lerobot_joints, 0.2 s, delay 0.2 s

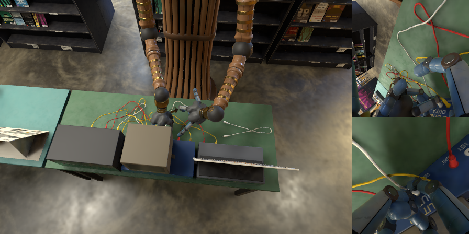R joints 7 2 -24 88 -9 -58 18, 690 -101 842, 55 2 -83, 83 4 55, 0, tips 0 16 155, 11 -7 179, 0 -24 111, -9 -7 178. L joints 32 21 -54 79 57 -101 -74, 547 30 916, -37 -53 -76, 4 81 -58, 25, tips 0 22 163, 143 0 160, 0 -23 163, -146 0 158. Torso joints 587. Base. Camera 1102 57 2061, -41 -7 -91, -10 99 -3
{"right_j1.pos": 6.5, "right_j2.pos": 2.4, "right_j3.pos": -24.0, "right_j4.pos": 88.1, "right_j5.pos": -8.8, "right_j6.pos": -58.0, "right_j7.pos": 17.9, "right_grip.pos": 0, "right_thumb_x.pos": 0.0, "right_thumb_y.pos": 16.2, "right_thumb_z.pos": 155.5, "right_index_x.pos": 10.6, "right_index_y.pos": -6.7, "right_index_z.pos": 178.6, "right_middle_x.pos": -0.1, "right_middle_y.pos": -24.1, "right_middle_z.pos": 111.2, "right_ring_x.pos": -9.3, "right_ring_y.pos": -6.5, "right_ring_z.pos": 177.8, "left_j1.pos": 32.2, "left_j2.pos": 21.4, "left_j3.pos": -53.8, "left_j4.pos": 79.4, "left_j5.pos": 56.6, "left_j6.pos": -100.9, "left_j7.pos": -74.4, "left_grip.pos": 13, "left_thumb_x.pos": 0.0, "left_thumb_y.pos": 22.3, "left_thumb_z.pos": 162.7, "left_index_x.pos": 143.0, "left_index_y.pos": 0.2, "left_index_z.pos": 160.2, "left_middle_x.pos": 0.0, "left_middle_y.pos": -22.6, "left_middle_z.pos": 162.7, "left_ring_x.pos": -145.7, "left_ring_y.pos": 0.2, "left_ring_z.pos": 157.5, "t1.pos": 586.8, "forward.pos": 0.0, "left.pos": 0.0, "turn_left.pos": 0.0}

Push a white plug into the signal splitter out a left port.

{"right_j1.pos": 6.5, "right_j2.pos": 2.7, "right_j3.pos": -23.9, "right_j4.pos": 87.6, "right_j5.pos": -8.9, "right_j6.pos": -57.4, "right_j7.pos": 18.0, "right_grip.pos": 0, "right_thumb_x.pos": 0.0, "right_thumb_y.pos": 18.7, "right_thumb_z.pos": 152.6, "right_index_x.pos": -4.5, "right_index_y.pos": -1.0, "right_index_z.pos": 170.0, "right_middle_x.pos": -0.1, "right_middle_y.pos": -25.7, "right_middle_z.pos": 113.1, "right_ring_x.pos": 5.6, "right_ring_y.pos": -0.1, "right_ring_z.pos": 168.7, "left_j1.pos": 32.1, "left_j2.pos": 21.5, "left_j3.pos": -53.8, "left_j4.pos": 79.2, "left_j5.pos": 56.6, "left_j6.pos": -100.9, "left_j7.pos": -74.4, "left_grip.pos": 13, "left_thumb_x.pos": 0.0, "left_thumb_y.pos": 22.5, "left_thumb_z.pos": 162.4, "left_index_x.pos": 146.7, "left_index_y.pos": 0.2, "left_index_z.pos": 156.7, "left_middle_x.pos": 0.0, "left_middle_y.pos": -22.6, "left_middle_z.pos": 162.7, "left_ring_x.pos": -144.9, "left_ring_y.pos": 0.3, "left_ring_z.pos": 158.3, "t1.pos": 586.8, "forward.pos": 0.1, "left.pos": 0.0, "turn_left.pos": 0.0}
